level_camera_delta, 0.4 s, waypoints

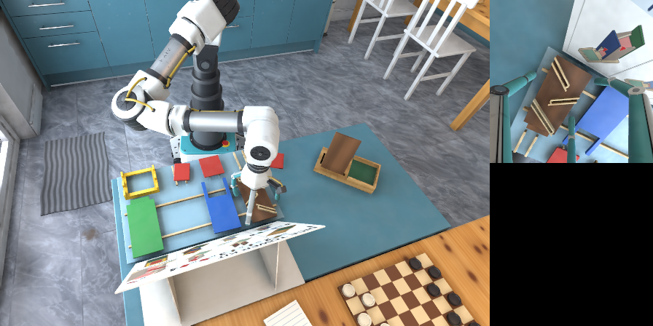R 78 800 469, 0 100 0, -94 0 -34, 126, tips 0 -88 199, 52 30 199, -52 30 199. Base. Camera 1572, 6 78 62, 100 -7 0

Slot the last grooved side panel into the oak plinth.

R500502500500500500484t500511500i489493500m511493500 B500500500
